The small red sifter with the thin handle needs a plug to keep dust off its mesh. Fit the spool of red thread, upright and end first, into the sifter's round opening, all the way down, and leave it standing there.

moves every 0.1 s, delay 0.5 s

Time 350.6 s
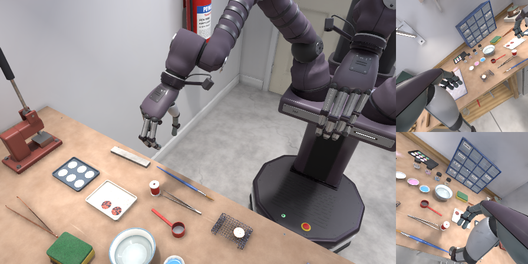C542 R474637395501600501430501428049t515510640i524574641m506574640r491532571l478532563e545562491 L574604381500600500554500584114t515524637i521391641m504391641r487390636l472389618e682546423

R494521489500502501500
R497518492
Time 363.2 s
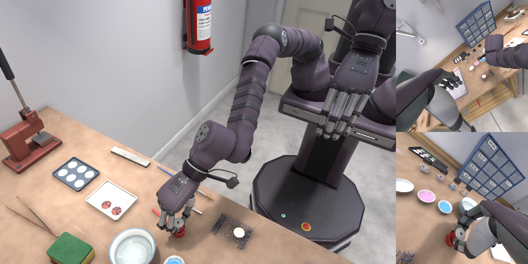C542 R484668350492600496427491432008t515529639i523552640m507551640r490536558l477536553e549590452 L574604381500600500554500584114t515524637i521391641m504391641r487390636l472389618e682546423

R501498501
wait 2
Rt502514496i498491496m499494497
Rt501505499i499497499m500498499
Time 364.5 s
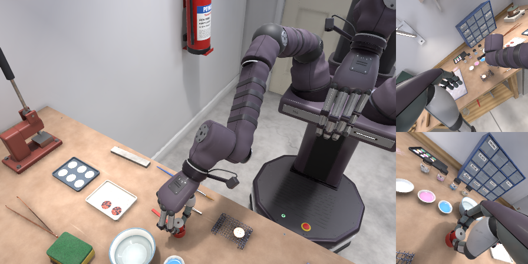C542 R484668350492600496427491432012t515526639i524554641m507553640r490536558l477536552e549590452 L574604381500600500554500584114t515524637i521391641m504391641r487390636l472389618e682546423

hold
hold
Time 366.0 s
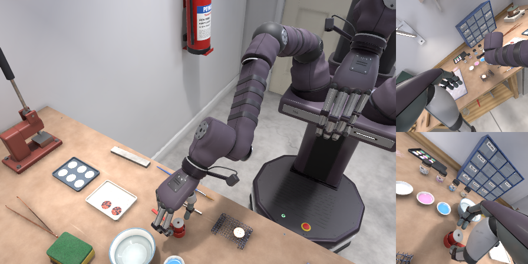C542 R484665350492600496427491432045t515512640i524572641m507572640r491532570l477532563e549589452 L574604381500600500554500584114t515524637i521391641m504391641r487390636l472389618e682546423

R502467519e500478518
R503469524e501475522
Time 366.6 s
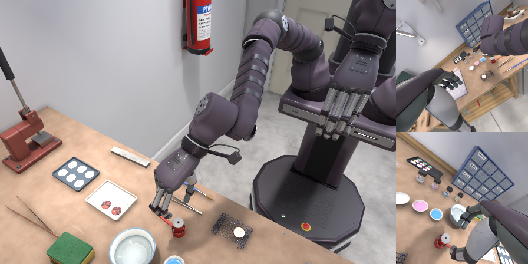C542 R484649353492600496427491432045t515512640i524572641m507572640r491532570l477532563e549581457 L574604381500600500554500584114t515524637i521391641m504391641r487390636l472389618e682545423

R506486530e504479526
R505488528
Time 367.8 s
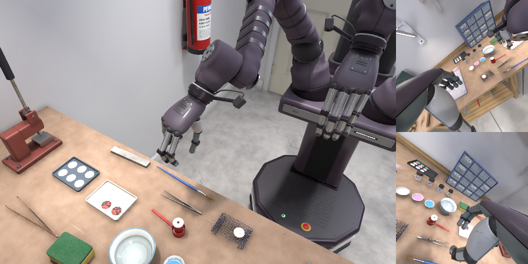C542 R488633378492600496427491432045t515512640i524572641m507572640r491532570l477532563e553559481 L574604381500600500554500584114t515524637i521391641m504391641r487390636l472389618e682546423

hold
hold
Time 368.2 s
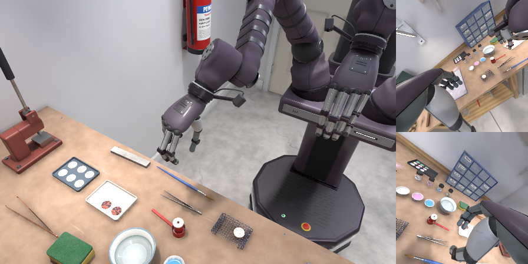C542 R488633379492600496427491432045t515512640i524572641m507572640r491532570l477532563e553559482 L574604381500600500554500584114t515524637i521391641m504391641r487390636l472389618e682546423

hold
hold
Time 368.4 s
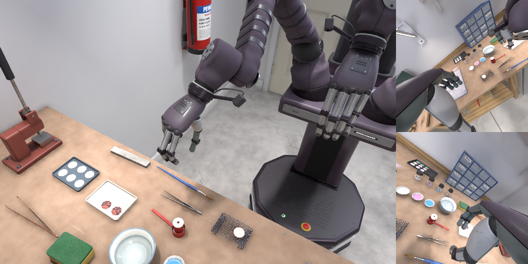C542 R488632379492600496427491432045t515512640i524572641m507572640r491532570l477532563e553559482 L574604381500600500554500584114t515524637i521391641m504391641r487390636l472389618e682545423

hold
hold
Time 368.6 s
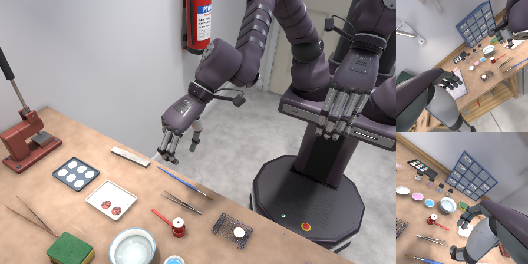C542 R488632379492600496427491432045t515512640i524572641m507572640r491532570l477532563e553559482 L574604381500600500554500584114t515524637i521391641m504391641r487390636l472389618e682545423

done
